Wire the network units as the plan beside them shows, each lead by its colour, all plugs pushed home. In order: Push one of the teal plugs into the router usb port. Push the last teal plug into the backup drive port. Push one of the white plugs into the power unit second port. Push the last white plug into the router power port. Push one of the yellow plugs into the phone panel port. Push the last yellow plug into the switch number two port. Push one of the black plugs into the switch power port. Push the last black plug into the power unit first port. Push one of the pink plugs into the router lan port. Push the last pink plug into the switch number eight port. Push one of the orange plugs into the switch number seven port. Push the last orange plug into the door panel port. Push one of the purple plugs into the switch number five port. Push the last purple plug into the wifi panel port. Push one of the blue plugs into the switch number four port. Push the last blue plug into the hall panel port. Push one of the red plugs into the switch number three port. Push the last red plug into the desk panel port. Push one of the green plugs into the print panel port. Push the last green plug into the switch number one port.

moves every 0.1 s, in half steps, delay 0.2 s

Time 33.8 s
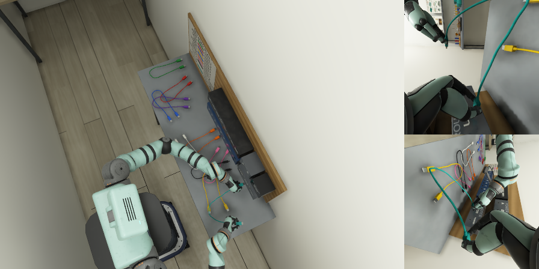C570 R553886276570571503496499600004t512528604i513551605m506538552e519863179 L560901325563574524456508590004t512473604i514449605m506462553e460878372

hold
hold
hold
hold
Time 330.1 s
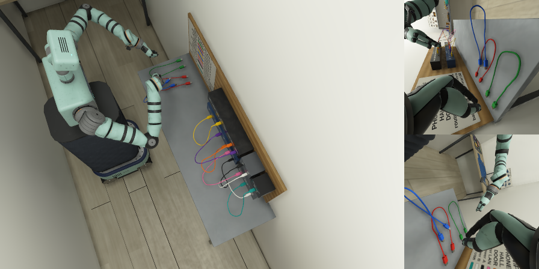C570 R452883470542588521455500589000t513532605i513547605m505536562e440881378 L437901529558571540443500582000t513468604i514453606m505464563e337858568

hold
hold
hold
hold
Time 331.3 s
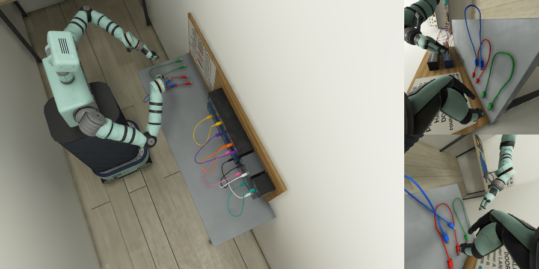C570 R454900478542589521454500589016t513520605i513559605m505537563e435889384 L436906529558571540443500582015t513480604i512441606m506464563e336860567

R508568535
R507556527
R506540517
R503520508
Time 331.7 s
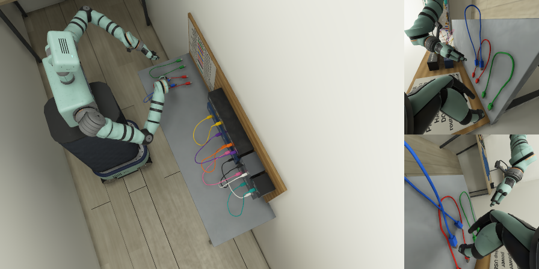C570 R457915486541589521455500589016t513519605i513560605m505537563e429895390 L436906529558571540443500582016t513481604i512441606m506464563e336860567

hold
hold
hold
R506508503
R513520511500498500500
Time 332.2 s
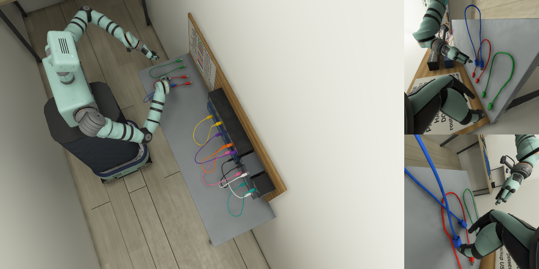C570 R458918487542588521455500589016t513519605i513560605m505537563e428896391 L436905529558571540443500582016t513481604i512441606m506464563e336860567

R513524511
R511522505t500504500i500497500
R506520501t500506500i500495500
R504518500
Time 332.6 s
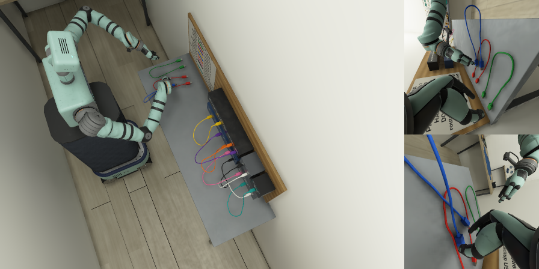C570 R460923489541589521454500589016t513519605i513560605m505537563e428897394 L436906530558571540443500582016t513481604i512441606m506464563e336860567

R502510498t500505500i500495500
Rt500505500i500495500
Ri500495500
Rt500505500i500495500
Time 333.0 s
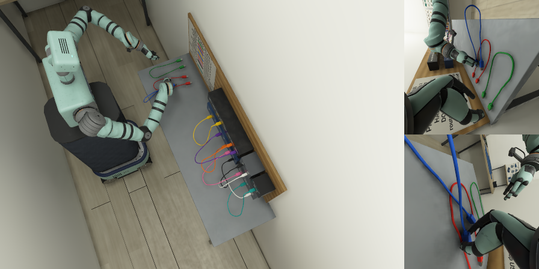C570 R461926489541588521454500589007t513525605i513554605m505537563e427897394 L436905529558571540443500582016t513481604i512441606m506464563e336860567

Rt500505500
Rt501509497i502491497m500500499
Rt502518492i504481491m500500497
Rt503525487i505474486
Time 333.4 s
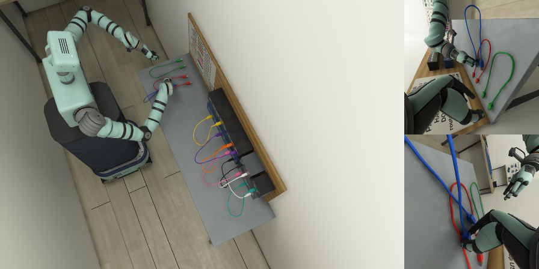C570 R461926489541588521454500589003t513529605i513551606m505537563e427897394 L436906530558571540443500582016t513481604i512441606m506464563e336860567

Rm500500497
Rt505525489i499477488m500500497
Rt508524489
Rt509525489m500500497
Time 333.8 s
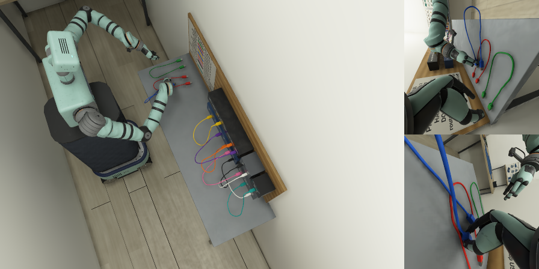C570 R461926489542588521454500589000t509530603i515548605m505537559e427897394 L436906529558571540443500582016t513481604i512441606m506464563e336860567

hold
hold
Rt508526488m500500498
hold
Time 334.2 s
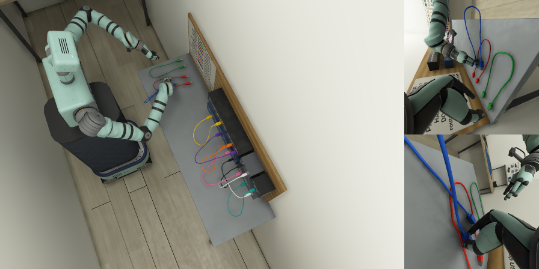C570 R461926489541588521454500589000t510529604i514548605m505537556e427897394 L436906529558571540443500582016t513481604i512441606m506464563e336860567

hold
Ri504477489m500501498
hold
hold
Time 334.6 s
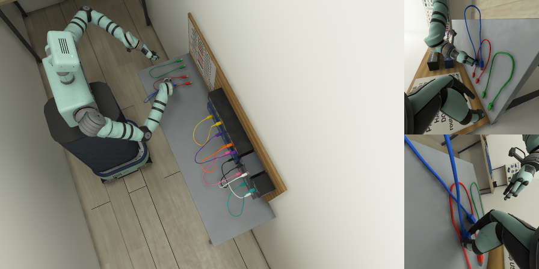C570 R461926489541588521454500589001t514529604i514548605m506537554e427897394 L436906529558571540443500582016t513481604i512441606m506464563e336860567

hold
hold
hold
R500494498
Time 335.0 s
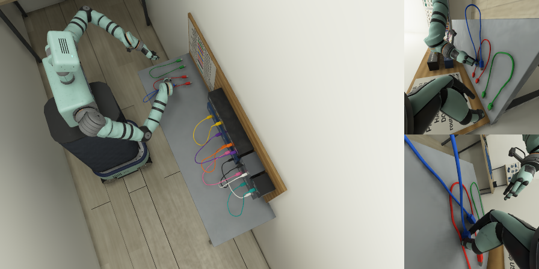C570 R461926489541588521454500589001t515530604i514549605m506538553e427897394 L436906529558571540443500582016t513481604i512441606m506464563e336860567

R502480496502500502500
R505466491506502501500
R512468479513504505500
R517480466519504508500t502524489i504475488
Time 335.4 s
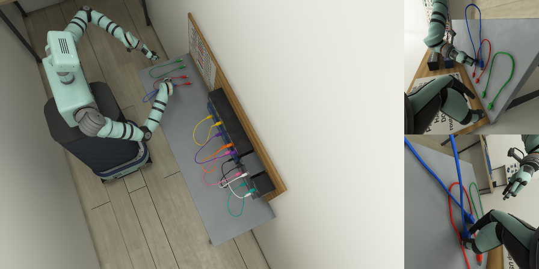C570 R462924489541588522454498589001t515530604i514549605m506538553e428896393 L436906530558571540443500582016t513481604i512441606m506464563e336860567

R518488460523506510500e484518461
R518490460523506510500e480520464
R516494462521506508500
R516498464521506508500
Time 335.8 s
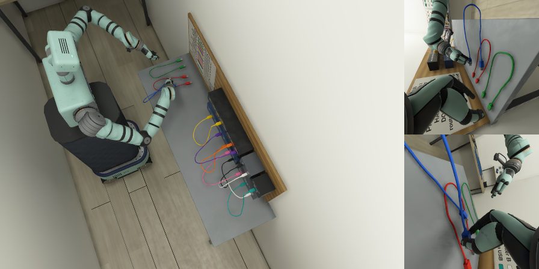C570 R465920482537587533459483589001t515530604i514549605m506538553e426899384 L436906529558571540443500582016t513481604i512441606m506464563e336860567

R517502466521506508500
R517506466521504508500
R516508464521504508500
R515508466521506508500
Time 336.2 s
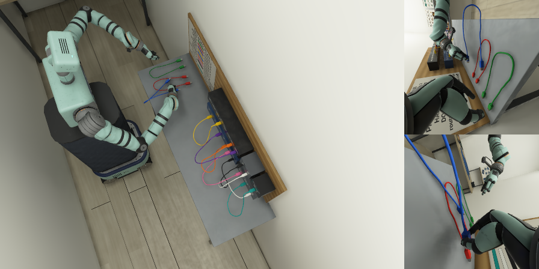C570 R469920475533583545464467587001t515530604i514549605m506538553e421903378 L436905529558571540443500582016t513481604i512441606m506464563e336860567

R515508466521506508500
R515506466519506508500
R515506468517504508500
R511504473517504506500
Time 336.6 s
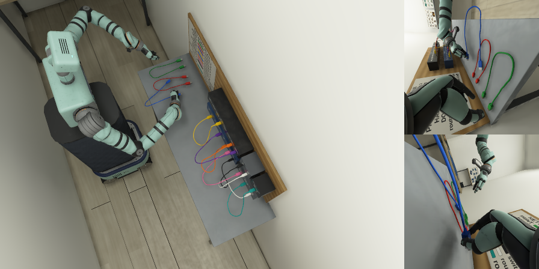C570 R473922468530577557470451582001t515530604i514549605m506538553e416906374 L436905529558571540443500582016t513481604i512441606m506464563e336860567

R507500485
hold
hold
R498498498
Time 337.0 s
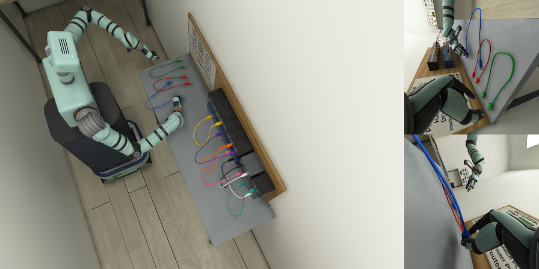C570 R475923463528572563474443578001t515530604i514549605m506538553e414907374 L436905529558571540443500582016t513481604i512441606m506464563e336860567

hold
hold
R500502498 L503500490
R500504500t500519492i503480491 L506502481500498500500
Rt500506498i501493498 L509504473500496500500
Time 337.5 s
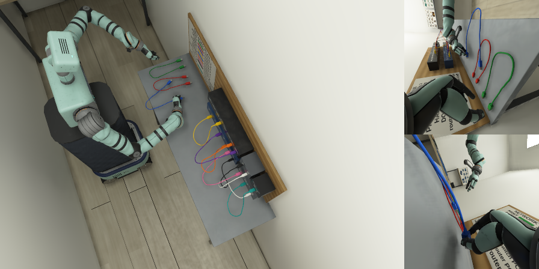C570 R475924463529572563474443578001t515530604i514549605m506538553e414907374 L437906529558571540443500582016t513481604i512441606m506464563e337861567

R496496500t500499500i500501500 L511506467500496500500
Rt500499500 L514508462500494500500
R496492498t500501500 L516510458500494500500
R493478493t500500499i500500499 L516510456500494500500
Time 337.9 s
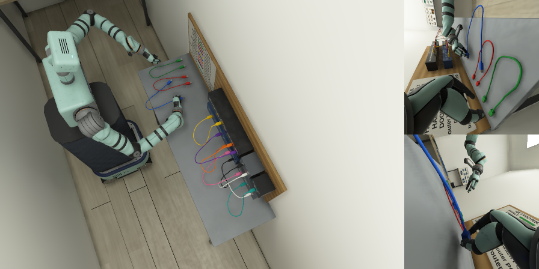C570 R475924464529572563474443578004t515528604i514551606m506538553e414907374 L440908522556571542440500580016t513481604i512441606m506464563e342867564

R490466485t500497500i500503500 L515510454500492498500
R491470487491502493500t500490500i500510500m500500503 L515512452502492498500
R491480495482504484500t498489500i499510500m500500504 L513512450502492500500
R490490501480504478500t498493500i499506500m500500505 L513512452500494500500
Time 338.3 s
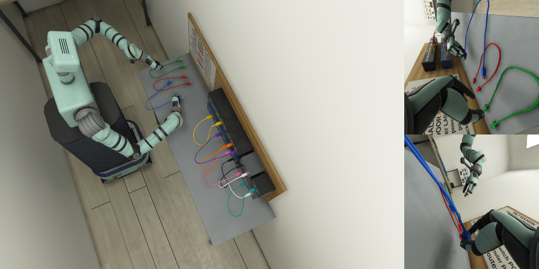C570 R473919461532574559473448581012t515523604i514557606m506538554e414906370 L444911511554571546435500576016t513481604i512441606m506464563e349877558

R488494503478502478500t498498500i499501500m500500505 L515512454500494500500
R490496505476504478500m500500504 L518512456500492500500
R490498505477504476500m500499504e503500506 L520512456500492500500
R490498503477504476500m500500502e499502510 L518510456500494500500
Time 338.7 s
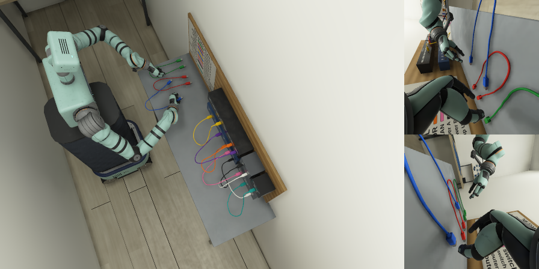C570 R472918462545577546468465588018t513518604i513560606m506537559e416904367 L447914503551571548431500573016t513481604i512441606m506464563e356884549

R490498503476504478500e499502512 L516506456500494498500
R492498503478504478500m500500501 L514506462500494498500
R492498503478504478500 L511506469500496500500
R492496503482504482500 L508504477500498500500
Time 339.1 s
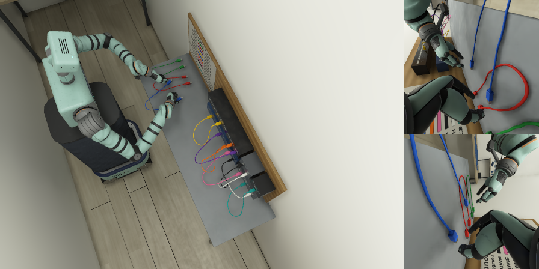C570 R471918462559574532467487593018t513519604i513560606m506537562e415905369 L451917493549571551428500569016t513481604i512441606m506464563e362889540

R494496503487504487500 L505504485500498500500
L501500492
R498498500498500498500
hold
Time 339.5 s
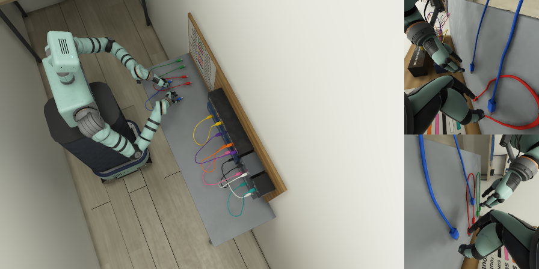C570 R470918463567571522468500595017t513519604i513560606m506537562e415906371 L453918490548571552427500568016t513481604i512441606m506464563e365891537

hold
hold
hold
R496496500
L496498502
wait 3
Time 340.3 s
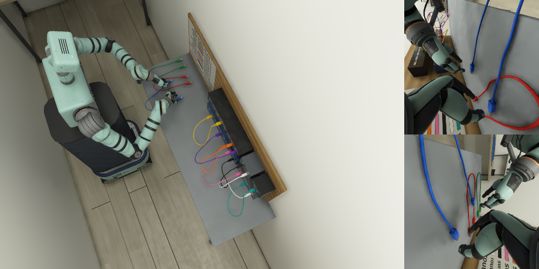C570 R470918463567571522468500595017t513519604i513560606m506537562e415906371 L453918490548571552427500568016t513481604i512441606m506464563e364891537

R498502500500492500500 L500504502
R500508500500486500500 L501512506
R500510500500484500500 L499518508
R498510502500482500500 L499518510
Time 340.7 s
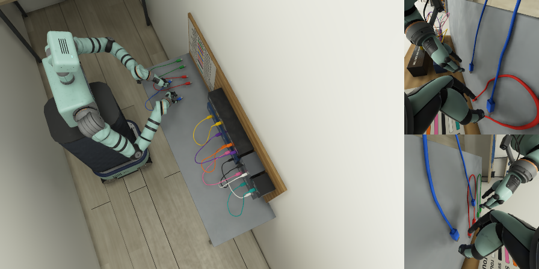C570 R470920463565571526463500593017t513519604i513560606m506537562e416904370 L453920491548571552427500568016t513481604i512441606m506464563e364891537

R498508502500482500500 L501518510
R500508502500482500500 L501516508
R500512502500482500500 L500514504
R500514502500484500500t500503500i500496500 L500512504t500497500i500505500
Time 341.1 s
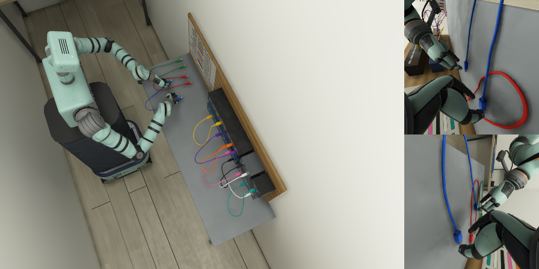C570 R470922464561571534451500587017t513519604i513560606m506537562e419902368 L454924493548571551427500568016t513481604i512441606m506464563e363892537

R502518502500490500500t500505500i500494500 L500510504t500495500i500507500
R502522502i500494500 L500508502t500495500i501507500
R500514502500498500500t500504500i500494500 L498504500t500495500i501508499
Rt500504500i501494500 L498500500t500496500i501507500
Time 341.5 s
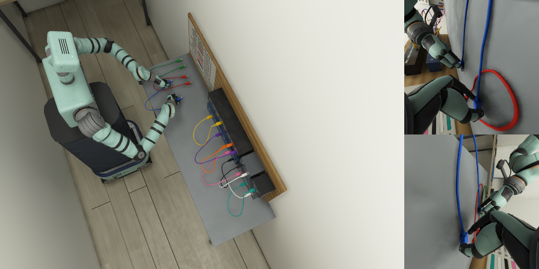C570 R471927464558571539444500583011t513522604i513555606m506537562e421901369 L454927493548571552427500568009t513477604i513446606m506464563e362893537

Ri501493500 Lt500496500
Rt500504500 Lt500496499i500505498
Rt500504500 Lt501486495i502514493m500500498
Rt500505498i501491497 Lt502479491i504521489m500500497
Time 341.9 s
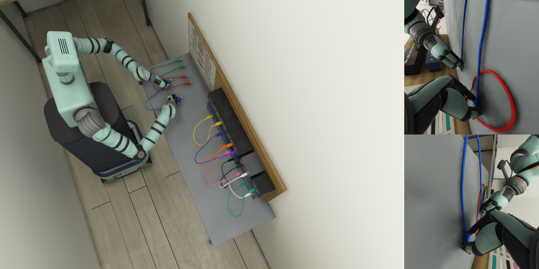C570 R471927465558571540444500583006t513525605i513551606m506537562e421901369 L454928493548571551427500568005t513475605i513450606m506464563e362893537

Rt501515495i503482493m500500498 Lt501486495i502513495
Rt503523490i505474487m500500497 Lt501489497i502510497m500500497
Rt503525490i505474487 Lm500500497
Rt503525489i505474486m500500497
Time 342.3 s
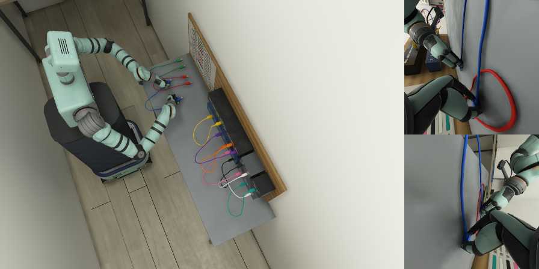C570 R471927465558571540444500583003t512527604i513549606m506537561e421901369 L454928494548571552427500568003t513474604i513451605m506464560e362893537

Rm500500497 Lt502487496i502512495m500500497
R498500498 Lt502485495i502515494
R498498498m500500497 L498496500t502481493i503518492m500500497
R496484496 L496482496t502483494i503516493
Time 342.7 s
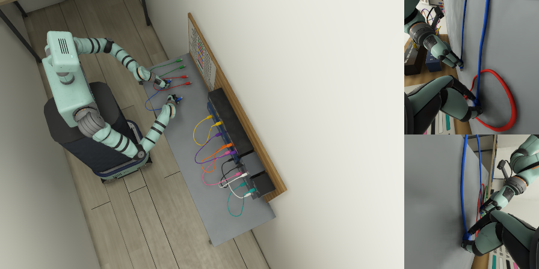C570 R471927465558571540444500583003t512528604i514549606m506537557e421901369 L454928494548571551427500568004t513474604i513451605m506463556e362893537

R491466495t504523490i505475487m500500498 L493462493t502489496i502510496m500500498
R481446490t503517494i503481492m500500498 L484440484m500499498e511488507
R471432487t502509497i501488496m500500498 L478424478t501489497e515484505
R474418487t502511496i502487495 L485410488t501488496i501512495e521478506
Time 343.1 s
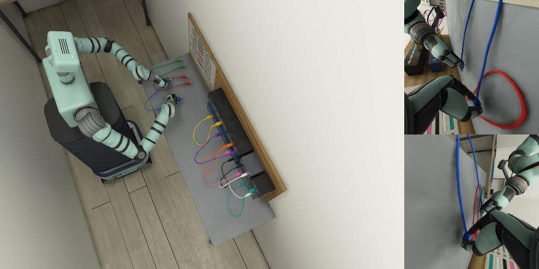C570 R469921463558571540444500583003t513527604i513549606m506537555e422899366 L453921492548571551427500568004t513474604i514451605m506463554e363891538

R481408492t502514496i503485494m500501498 L498400500t501485495i502515494e527466509
R477412492t502517494i503482492 L507398511t502482494i503517493e529458513
R473418491t502521492i504479490 L512398521t503480493i504519492e530452515
R473434489t503523490i503477488 L513404525t502482494i503517493e526450517
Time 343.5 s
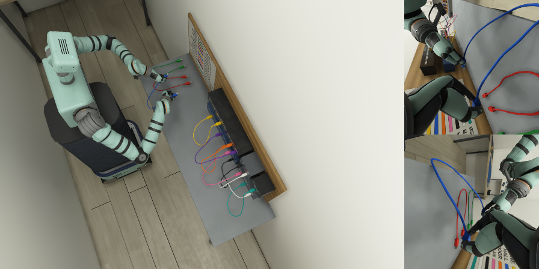C570 R464903461559571539444500583004t513526604i515548606m506538553e427893362 L452900491548571551427500568004t513474604i513452605m506462553e368885540

R477452490t505526489i502475487 L511410527t501490497i502510496e524450518
R485472493 L508424523e518458514
R494490499t505519493i503481492 L506444517e513468511
Rt503512496i502489496 L501468510
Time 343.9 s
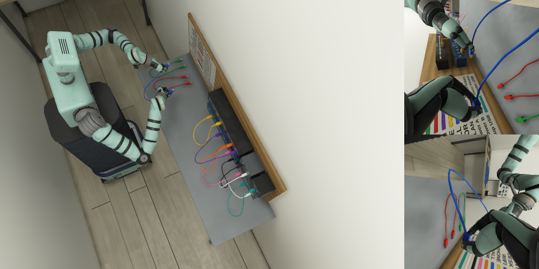C570 R460893459558571539444500583004t512527604i513548605m506538552e430888360 L455882497548571551427500568004t513473604i513451605m506462553e373874544

R498498500 L498488504
hold
hold
hold
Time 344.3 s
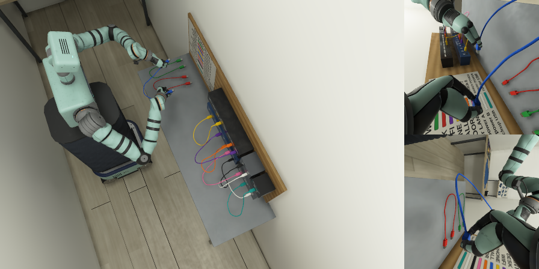C570 R460893459558571540444500583004t514527604i514549606m506538552e430888360 L455878498548571551427500568004t513473604i514451605m506462553e374872545

hold
hold
B500498500
B499491500
